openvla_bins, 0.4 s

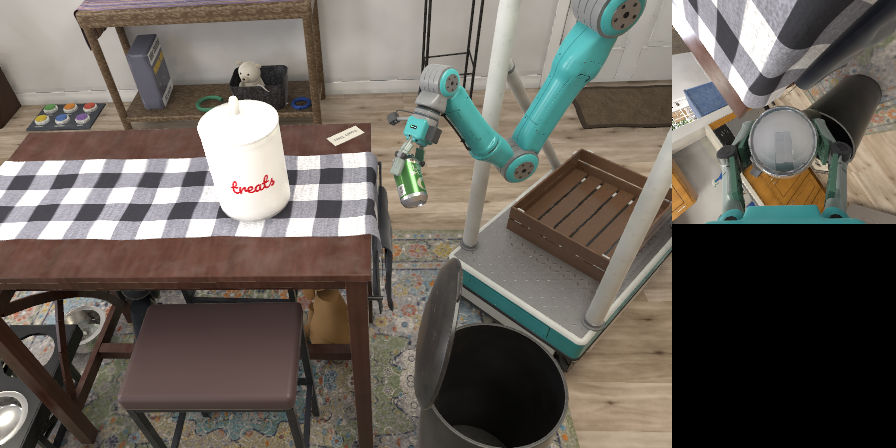R 167 -123 1300, -34 93 13, 61 11 79, 65. Camera 1815, -7 -71 -70

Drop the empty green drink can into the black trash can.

185 177 127 122 144 106 170
